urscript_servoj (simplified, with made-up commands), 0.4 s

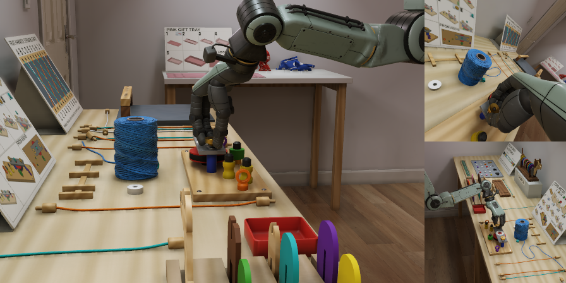R joints -27 15 87 -36 -93 74, 598 129 87, -1 0 -100, 60 -80 -1, 19, tips 20 37 148, 31 74 150, 8 75 149, -13 51 68. Torso joints 754. Camera 514 1229 318, 7 -97 -21, -100 -8 1
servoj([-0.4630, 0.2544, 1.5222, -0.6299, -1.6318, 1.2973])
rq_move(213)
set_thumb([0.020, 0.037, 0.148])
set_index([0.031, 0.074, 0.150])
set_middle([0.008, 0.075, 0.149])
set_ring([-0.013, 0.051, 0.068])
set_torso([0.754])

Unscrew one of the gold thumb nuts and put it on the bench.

servoj([-0.3646, 0.1190, 1.7081, -0.4126, -1.3319, 0.7001])
rq_move(246)
set_thumb([0.022, 0.061, 0.140])
set_index([0.029, 0.064, 0.146])
set_middle([0.007, 0.064, 0.145])
